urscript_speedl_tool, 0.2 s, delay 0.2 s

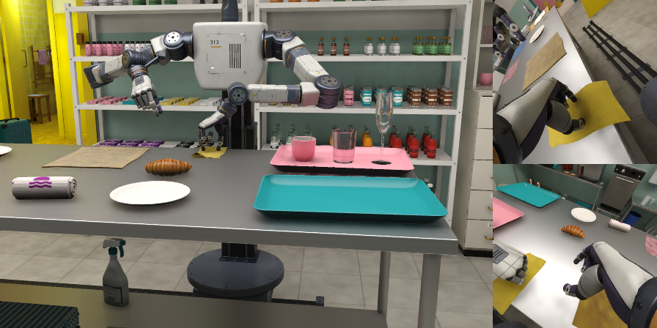R -308 236 1739, 42 91 0, 0 -1 -100, 32, tips 15 15 125, 15 79 125, 6 44 74, -10 41 66, -21 39 59. L -132 372 1771, 1 100 -1, 100 -1 -7, 25, tips 14 -19 125, 15 -73 125, 6 -43 74, -10 -40 66, -22 -39 60. Base. Camera 1288, 0 24 97, 100 1 0

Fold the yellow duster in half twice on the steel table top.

speedl(in_tool([0.000, 0.000, 0.000, 0.00, 0.00, 0.00]), a=5) # right
rq_move(170) # right
set_thumb([0.000, 0.000, 0.000]) # right
set_index([0.000, 0.000, 0.000]) # right
set_middle([0.000, 0.000, 0.000]) # right
set_ring([0.000, 0.000, 0.000]) # right
set_little([0.000, 0.000, 0.000]) # right
speedl(in_tool([0.000, -0.002, 0.000, 0.00, 0.00, 0.00]), a=5) # left
rq_move(188) # left
set_thumb([0.000, 0.000, 0.000]) # left
set_index([-0.001, -0.006, -0.002]) # left
set_middle([0.000, 0.000, 0.000]) # left
set_ring([0.000, 0.000, 0.000]) # left
set_little([0.000, 0.000, 0.000]) # left
set_base([0.000, 0.000, 0.00])
